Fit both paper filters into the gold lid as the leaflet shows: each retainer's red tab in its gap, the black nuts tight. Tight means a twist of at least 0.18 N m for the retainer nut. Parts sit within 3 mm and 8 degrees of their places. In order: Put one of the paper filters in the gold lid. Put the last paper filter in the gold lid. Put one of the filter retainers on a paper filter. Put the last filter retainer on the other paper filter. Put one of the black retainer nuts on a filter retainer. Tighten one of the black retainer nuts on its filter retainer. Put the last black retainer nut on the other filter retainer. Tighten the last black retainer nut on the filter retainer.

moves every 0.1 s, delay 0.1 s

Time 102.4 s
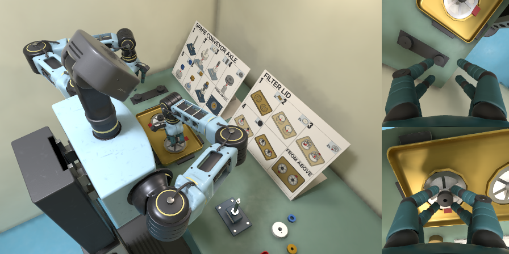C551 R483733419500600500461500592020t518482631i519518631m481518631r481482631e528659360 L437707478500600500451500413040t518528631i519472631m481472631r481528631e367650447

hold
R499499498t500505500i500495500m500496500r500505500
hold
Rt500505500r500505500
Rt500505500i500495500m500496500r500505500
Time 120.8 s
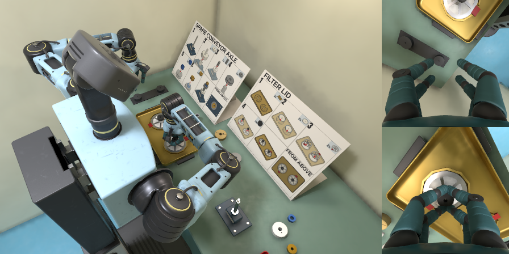C551 R483734419500600500404500528000t521499628i519507631m481505629r481499627e522682354 L438707478500600500451500413040t518528631i519472631m481472631r481528631e367650447

R498500499501525500500
R498500499500516500500i500461467
Rm500463469
hold
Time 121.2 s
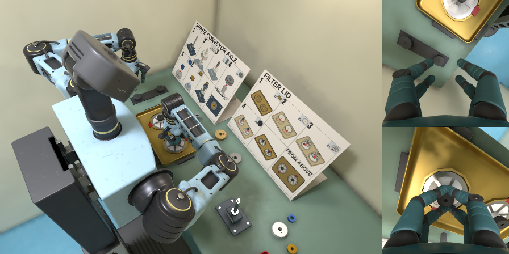C551 R483734419500600500418500557000t521499628i519507631m481506630r481501626e521684353 L438707478500600500451500413040t518528631i519472631m481472631r481528631e367650447

Rr500528476
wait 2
Rt498521486i500464471m500465473r500525480
R498500499t499507495i500480487m500480487r500510493
Rt499490501i500502498m500501498r500489503
Rt499484503i500511501m500511501r500481505
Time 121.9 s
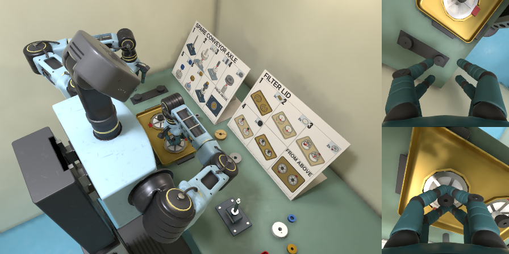C551 R483734419499600499419500558000t521497628i519506630m481507630r481501626e521684353 L437707478500600500451500413040t518528631i519472631m481472631r481528631e367650447

Ri500514501m500513502r500479505
Ri500518502m500513502r500478505
Rt498497501i500520503m500506501r500476506
Rt498499500i500510502m500501500r500480504
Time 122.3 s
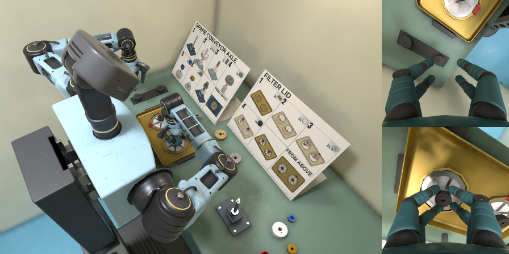C551 R482734420500600499419500558018t520482631i519516630m481518631r481485630e521684353 L437707478500600500451500413040t518528631i519472631m481472631r481528631e367650447

Ri500500501r500496501
Ri500496500r500505499
Rr500508499
Rr500507499
